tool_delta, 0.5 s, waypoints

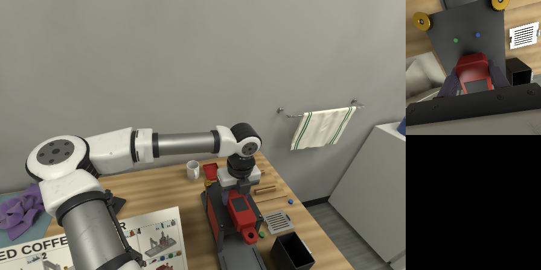R 98 475 348, 0 100 1, 97 -1 25, 54. Base. Camera 680, 0 57 82, 100 0 0

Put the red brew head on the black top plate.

R500499515501499500490 B500500500
